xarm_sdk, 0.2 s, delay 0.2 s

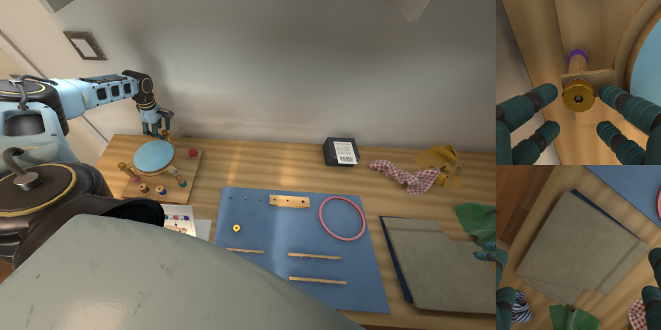R 378 -439 283, 0 0 -100, 50 87 0, 112, tips 19 -66 131, 19 66 131, -19 66 131, -19 -66 131. L 410 607 141, -2 7 -100, -97 -24 0, 33, tips 18 24 131, 19 -25 131, -19 -24 131, -19 24 131. Base. Head 29 57. Camera 114 34 717, 47 26 -84, 48 -88 0
right.set_servo_cartesian([377.7, -439.3, 282.5, 179.8, 0.1, 150.2])
right.set_gripper_position(850)
right.move_thumb(18.6, -65.9, 131.1)
right.move_index(18.6, 65.7, 131.2)
right.move_middle(-18.6, 65.7, 131.2)
right.move_ring(-18.6, -65.7, 131.2)
left.set_servo_cartesian([409.6, 607.1, 140.6, 179.7, 4.0, -76.3])
left.set_gripper_position(251)
left.move_thumb(18.1, 24.4, 130.7)
left.move_index(18.6, -24.8, 131.1)
left.move_middle(-18.6, -24.4, 131.2)
left.move_ring(-18.6, 24.5, 131.3)
base.move(0.0, 0.0, 0.0)
head.move(28.6, 57.3)

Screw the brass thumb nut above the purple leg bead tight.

right.set_servo_cartesian([377.8, -439.2, 282.5, 179.8, 0.1, 150.2])
left.set_servo_cartesian([400.8, 602.6, 141.4, 179.7, 4.1, -46.5])
left.set_gripper_position(248)
left.move_thumb(18.1, 23.9, 130.8)
left.move_middle(-18.6, -24.5, 131.1)
head.move(28.6, 57.2)
